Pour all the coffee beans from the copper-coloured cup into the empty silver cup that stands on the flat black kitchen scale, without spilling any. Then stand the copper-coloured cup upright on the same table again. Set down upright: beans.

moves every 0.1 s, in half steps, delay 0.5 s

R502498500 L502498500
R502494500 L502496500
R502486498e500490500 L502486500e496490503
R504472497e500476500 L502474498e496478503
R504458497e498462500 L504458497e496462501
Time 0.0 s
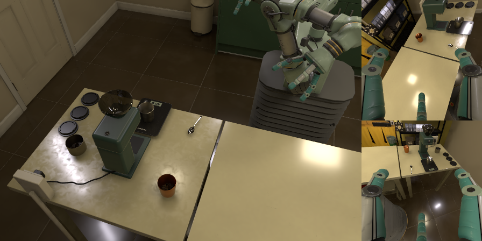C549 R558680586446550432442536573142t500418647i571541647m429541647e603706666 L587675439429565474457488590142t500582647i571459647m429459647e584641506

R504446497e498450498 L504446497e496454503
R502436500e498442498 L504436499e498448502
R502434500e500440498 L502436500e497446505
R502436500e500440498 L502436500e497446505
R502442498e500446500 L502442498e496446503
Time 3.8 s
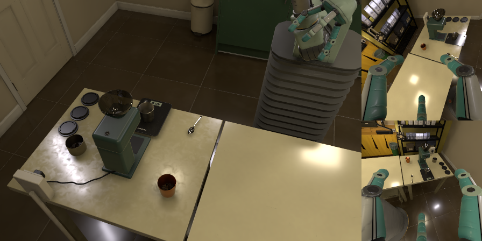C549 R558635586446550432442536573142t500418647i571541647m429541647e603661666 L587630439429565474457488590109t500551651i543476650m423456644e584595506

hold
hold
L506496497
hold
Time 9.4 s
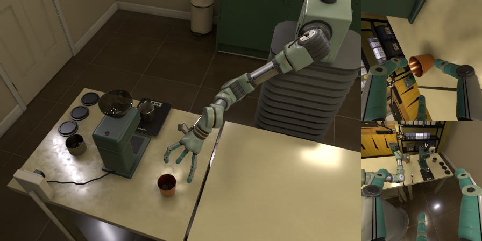C549 R557635586446550432442536573142t500418647i571541647m429541647e603661666 L487752410441571461523561576096t500538647i535479647m423456644e552733492

L469542471e480466467
L480528477e487474472
L489516484
hold
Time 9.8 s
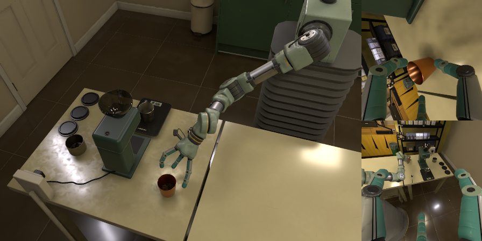C549 R557635586446550432442536573142t500418647i571541647m429541647e603661666 L481760406441571461523561576096t500538647i535479647m423456644e548728489

L500500498
hold
hold
hold
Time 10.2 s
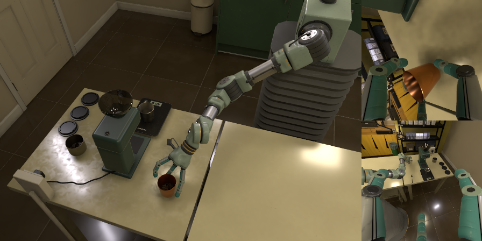C549 R557635586446550432442536573142t500418647i571541647m429541647e603661666 L475767402441571461523561576096t500538647i535479647m423456644e546723485

Lt500483500i489507501m506503502
Lm513507505
Li488507500
Li490506499m511506503
Lm509505502
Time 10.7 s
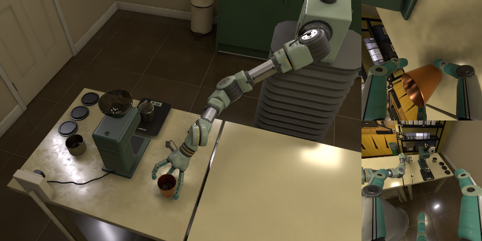C549 R557635586446550432442536573142t500418647i571541647m429541647e603661666 L474768401441571461523561576096t500538647i535479647m423456644e546723484

Lm507504500
Lm507504500
Li498501500m507504500
Li497501499m509505500
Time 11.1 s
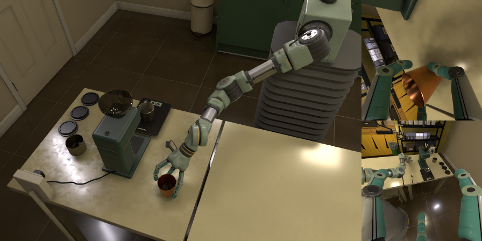C549 R557635586446550432442536573142t500418647i571541647m429541647e603661666 L474768401441571461523561576067t500522647i524486648m434462648e546723484

Lt500499499i495501499m510506500
Li494501498m512507500
Lt500498498i492500497m515508500
Lt500497498i491500497m517509500
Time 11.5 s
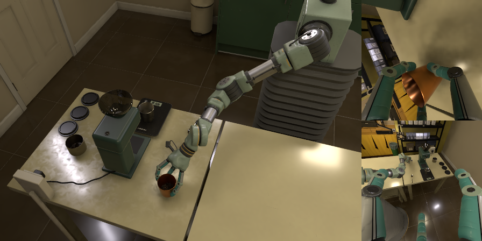C549 R557635586446550432442536573142t500418647i571541647m429541647e603661666 L474768401441571461523561576058t500521647i520489647m442467648e546723484

Lt500496499i490499497
hold
hold
hold
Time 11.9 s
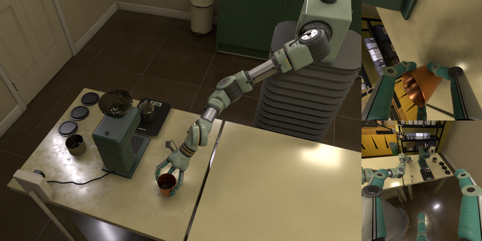C549 R557635586446550432442536573142t500418647i571541647m429541647e603661666 L474768401441571461523561576056t500522647i520490647m444468648e546723484

hold
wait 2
L503486504
L503472508500500502500
L502450524505498507500
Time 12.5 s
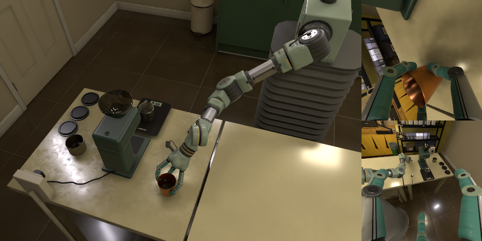C549 R557635586446550432442536573142t500418647i571541647m429541647e603661666 L474768401441571461523561576055t500522647i519490647m444469647e546723484

L502434544508496513500
L501422575514494520500
L502420595516492524500
L501424611519494527500
L498432620521494529500e502482607
L495440625524496530500
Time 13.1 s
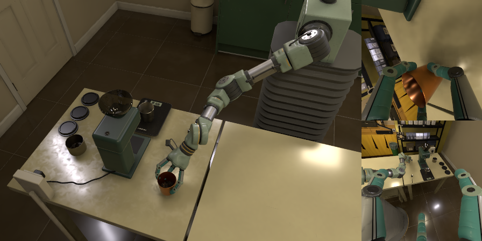C549 R557635586446550432442536573142t500418647i571541647m429541647e603661666 L474763403440570461521561577055t500522647i519490647m444469647e545721488

L491446627524496532500
L489450628526498532500e510462608
L486456628528500532500e510448606
L480458629527500530500
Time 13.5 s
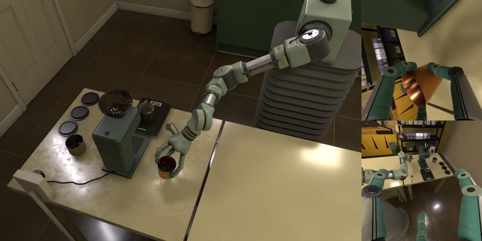C549 R557635586446550432442536573142t500418647i571541647m429541647e603661666 L474753415434566465512556582055t500522647i519490647m444469647e543718499

L475462628529502529500e516444591
L472468620529502527500e510426580
L470472611529502525500e505420564
L474478588523502518500e502426546
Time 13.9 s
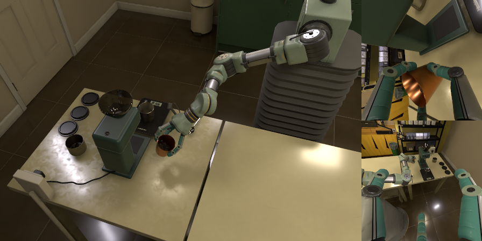C549 R557635586446550432442536573142t500418647i571541647m429541647e603661666 L472743438422556472500544590055t500522647i519490647m444469647e545713521

L480484562517502513500e499440529
L490490534509502507500e496460511
hold
hold
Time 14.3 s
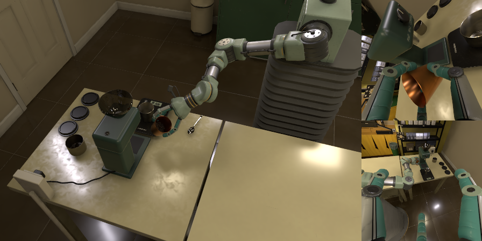C549 R557635586446550432442536573142t500418647i571541647m429541647e603661666 L467737459414547481495529596055t500522647i519490647m444469647e547702535

hold
hold
hold
hold
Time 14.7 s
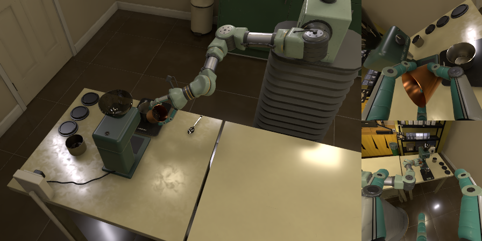C549 R558635586446550432442536573142t500418647i571541647m429541647e603661666 L464735469410542486494520598055t500522647i519490647m444469647e547695539

L502498498
hold
hold
hold
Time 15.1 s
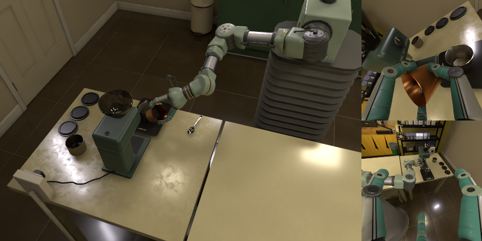C549 R558635586446550432442536573142t500418647i571541647m429541647e603661666 L464735470410542487494519598055t500522647i519490647m444469647e547694539

L497494509505500503500e496484499
L492492524509502507500e494468501
L478488548518502511500e493442505
L464486571529502513500e490426502
L452486585539502514500e489422496
L444486589546502510500e488432488
L443490583550500508500e487446482
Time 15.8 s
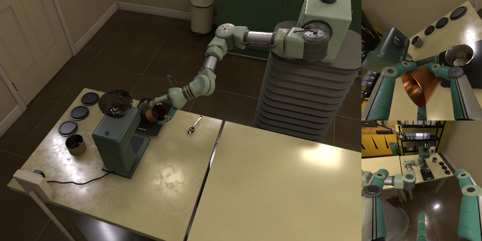C549 R557635586446550432442536573142t500418647i571541647m429541647e603661666 L463735470410541487494518598055t500522647i519490647m444469647e546692539

L443494573551500503500
L448498564551500501500
L453498555551500499500
L460502541552500497500
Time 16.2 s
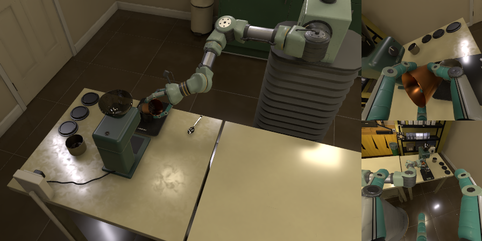C549 R558635586446550432442536573142t500418647i571541647m429541647e603661666 L457734481407537494495502600055t500522647i519490647m444469647e545681539

L469502532552500497500
L480502516550500497500
L492498503547502500500
L503498491545502502500
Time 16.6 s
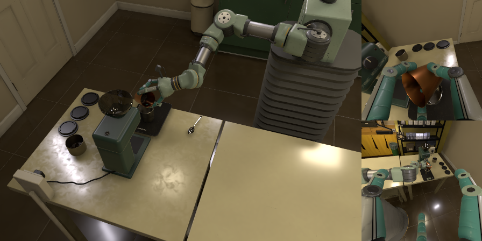C549 R557635586446550432442536573142t500418647i571541647m429541647e603661666 L449733492406535503495477597055t500522647i519490647m444469647e543676536

L508498486541504503500
L509496482539504505500
L511498484536506506500
L511498484534506506500
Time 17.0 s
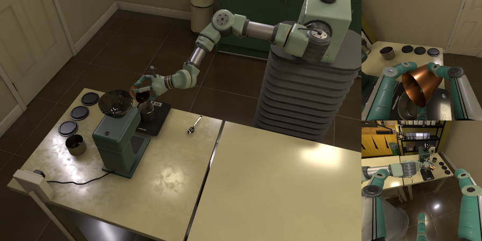C549 R557635586446550432442536573142t500418647i571541647m429541647e603661666 L442734499407533514494448585055t500522647i519490647m444468647e540672528

L511498484532506507500
L511496484532508507500
L511496484532508507500
L511496484532508507500
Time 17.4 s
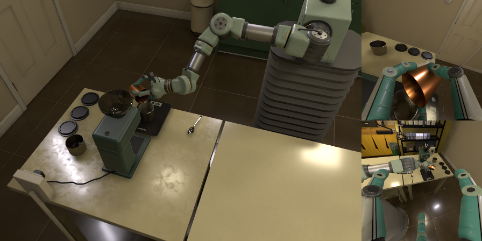C549 R558635586446550432442536573142t500418647i571541647m429541647e603661666 L443734497406527522496430571055t500521647i519490647m444468647e537672521

L511496484530508507500
L511496482530510509500
L511496484530510509500
L511498482530510509500
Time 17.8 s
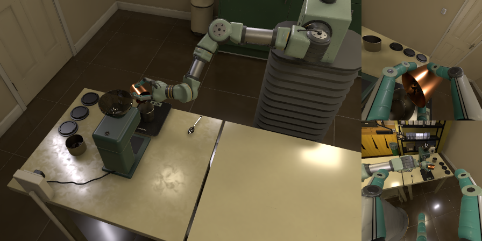C549 R557635586446550432442536573142t500418647i571541647m429541647e603661666 L444734495407520530501418557055t500521647i519490647m444468647e535675514

L511500484528510509500e495532450
L509500484526508508500e495528450
L510500486524508508500e498524452
L507498491519506507500
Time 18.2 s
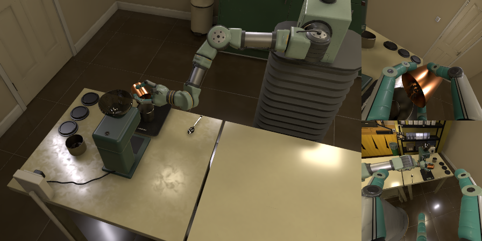C549 R557635586446550432442536573142t500418647i571541647m429541647e603661666 L446734493408510537507410542055t500521647i519490647m444468647e534679508

L507496493513504504500
hold
hold
hold
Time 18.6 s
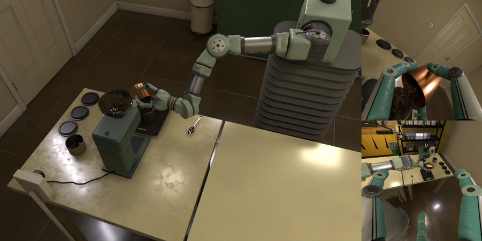C549 R557635586446550432442536573142t500418647i571541647m429541647e603661666 L447734490409500542513405527055t500521647i519490647m444468647e533683501

hold
hold
hold
L504496501
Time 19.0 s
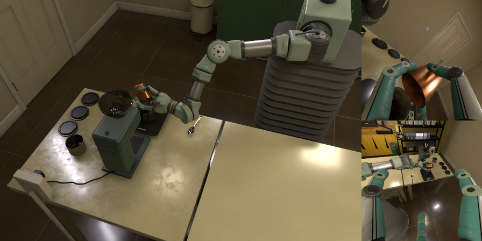C549 R557635586446550432442536573142t500418647i571541647m429541647e603661666 L447734489410495544515403520055t500521647i519490647m444468647e533685498

hold
hold
hold
L504494501496498499500
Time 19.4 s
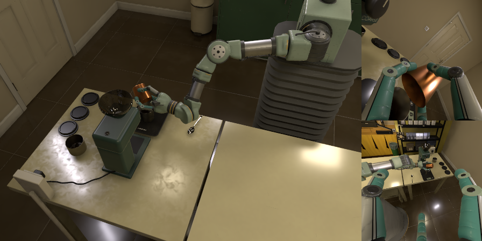C549 R557635586446550432442536573142t500418647i571541647m429541647e603661666 L447734489410495544515403520055t500521647i519490647m444468647e533685498

L506492499489496498500
L511486494477492494500
L518484487464488490500
L528482475449484484500
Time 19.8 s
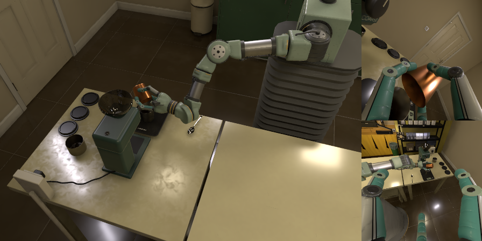C549 R557635586446550432442536573142t500418647i571541647m429541647e603661666 L448734489410495544515403520055t500521647i519490647m444468647e533685499

L538486463440482482500
L548490447434482483500
L554494436433484485500
L555500428431486488500
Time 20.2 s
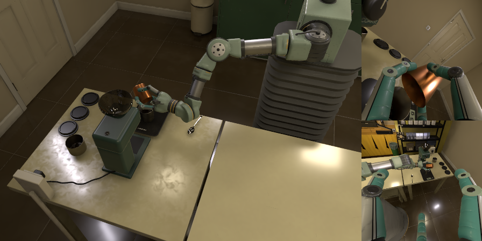C549 R557635586446550432442536573142t500418647i571541647m429541647e603661666 L448734489409498542514404525055t500521647i519490647m444468647e533683500

L554504422429490490500
L549510421428494494500
L547514421427496498500
Re498506500 L541516420427498502500e504564522
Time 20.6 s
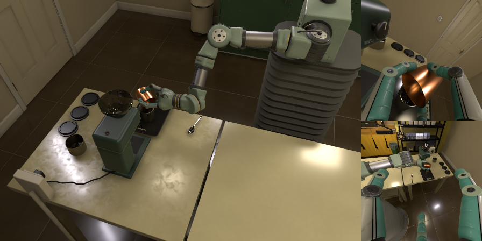C549 R558635586446550432442536573142t500418647i571541647m429541647e603661666 L454732482407520530501418558055t500521647i519490647m444468647e534671509

L539518420427500502500
L534520417427500498500
L533520411428500492500
L530522404432498483500
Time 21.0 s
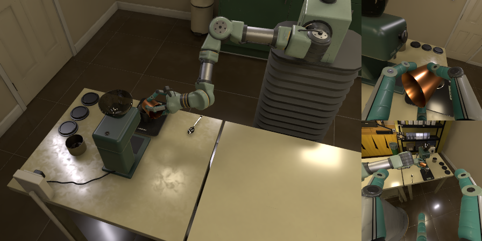C549 R557635586446550432442536573142t500418647i571541647m429541647e603661666 L462734469407534514493447585055t500521647i519490647m444468647e535672514

L526524394436496472500
L521528387439496464500
L518530381444496455500
L515536378447498450500
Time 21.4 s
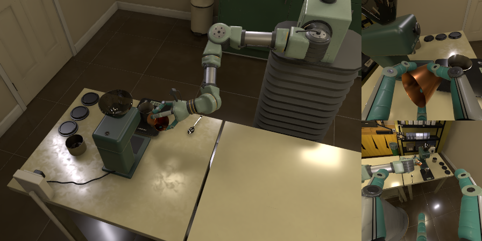C549 R557635586446550432442536573142t500418647i571541647m429541647e603661666 L467738456407536499493485599055t500521647i519490647m444468647e536683516

L511540374450502448500
L509550373454506445500
L507558373456508445500
L506570383463510452500
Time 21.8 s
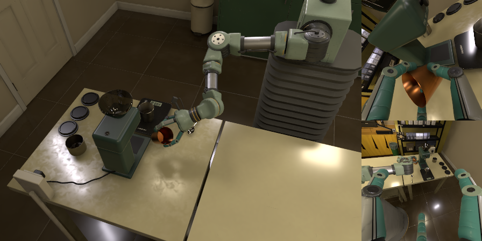C549 R557635586446550432442536573142t500418647i571541647m429541647e603661666 L471742441412545485493518598055t500521647i519490647m444468647e536688513

L505576400471510462500
L504570430482506477500
L505558457
L505538481
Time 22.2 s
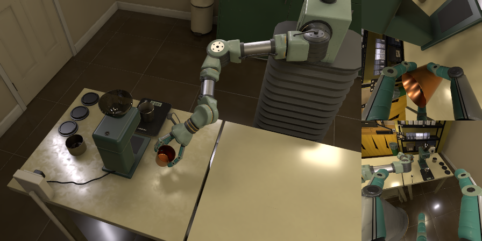C549 R557635586446550432442536573142t500418647i571541647m429541647e603661666 L473751418429564469505548587055t500521647i519490647m444469647e534693498

L505522493
hold
hold
hold
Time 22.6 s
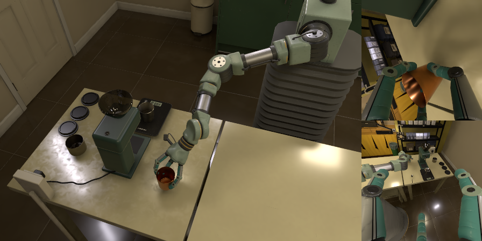C549 R557635586446550432442536573142t500418647i571541647m429541647e603661666 L473764402442572462520558578055t500521647i519490647m444469647e536701485

hold
Lt500512500i510494500m494496500
Lt500515499i512493501m492496500
Lt500513497i511493500m491495499
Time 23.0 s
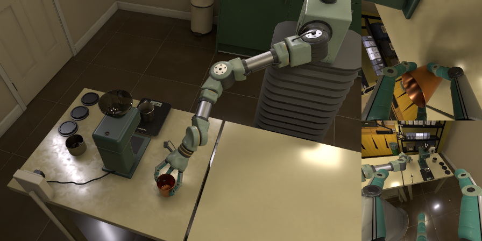C549 R558635586446550432442536573142t500418647i571541647m429541647e603661666 L473768400442572461521559578055t500521647i519490647m445468647e537703483

Lt500509500i513493500m491495499
Lt500502501i513492499m492495498
L504496501t500498502i510494500m492496499
Li505497500m493496498
Lm493496497
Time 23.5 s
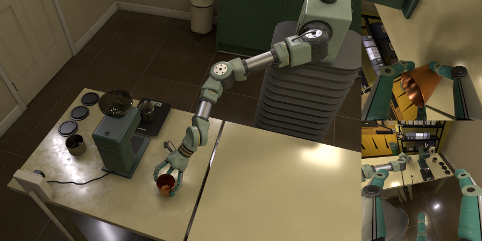C549 R557635586446550432442536573142t500418647i571541647m429541647e603661666 L473768400442572461521559578069t500530646i525486647m441465648e537703483

Lm495497498
hold
hold
L507488505
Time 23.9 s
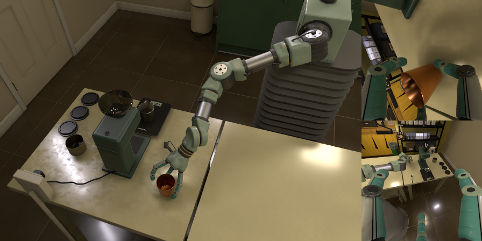C549 R557635586446550432442536573142t500418647i571541647m429541647e603661665 L473768400442572461521559578093t500535646i540477647m429459646e537703483

L514476510
L525460518
L539446524
L548430532
L555420537
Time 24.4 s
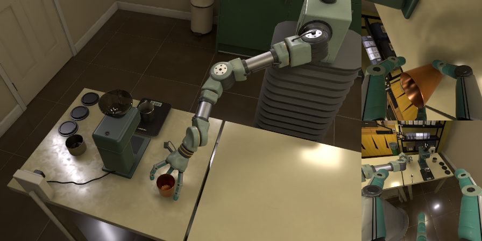C549 R557635586446550432442536573142t500418647i571541647m429541647e603661666 L474768400442572461521559578097t500534647i541477647m422455643e537703483

L555410537
L555408535
L550412532
L543420527
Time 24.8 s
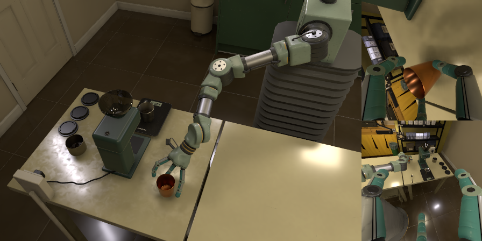C549 R557635586446550432442536573142t500418647i571541647m429541647e603661666 L477763403442572461521559578097t500534647i541477647m423455643e535699490

L532436519
L522454512
L514474508
L509486503
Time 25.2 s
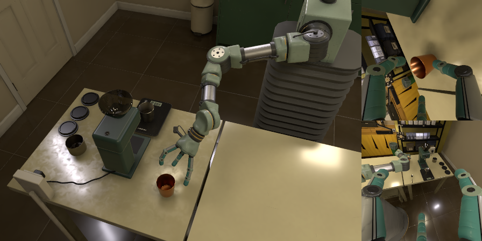C549 R557635586446550432442536573142t500418647i571541647m429541647e603661666 L485751408442572461521559578097t500534647i541477647m423455643e534692497

hold
hold
hold
hold
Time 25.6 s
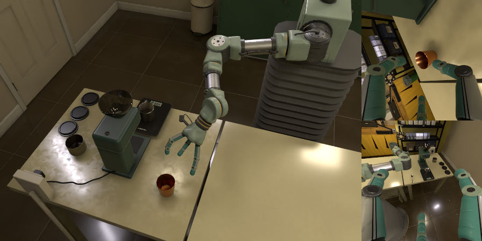C549 R558635586446550432442536573142t500418647i571541647m429541647e603661666 L490739412442572461521559578097t500534647i541477647m423455643e533683503

hold
hold
hold
hold
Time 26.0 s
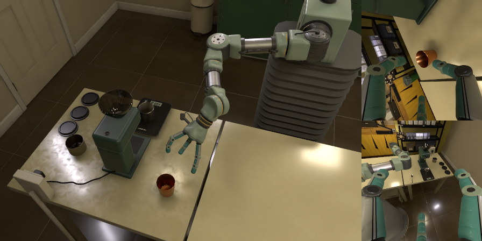C549 R557635586446550432442536573142t500418647i571541647m429541647e603661666 L491739412442572461521559578097t500534647i541477647m423455643e533683503

hold
hold
hold
hold
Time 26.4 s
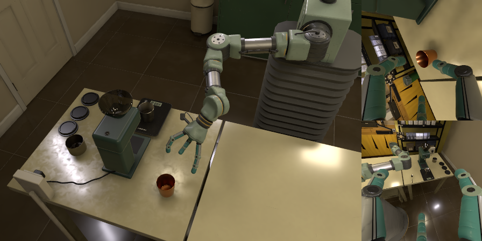C549 R557635586446550432442536573142t500418647i571541647m429541647e603661666 L491738412442572461521559578097t500534647i541477647m423455643e533683503

hold
hold
hold
hold
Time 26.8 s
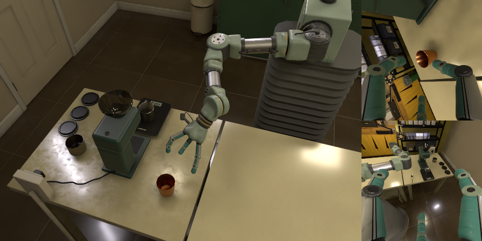C549 R557635586446550432442536573142t500418647i571541647m429541647e603661666 L491739412442572461521559578097t500534647i541477647m423455643e533683503

done
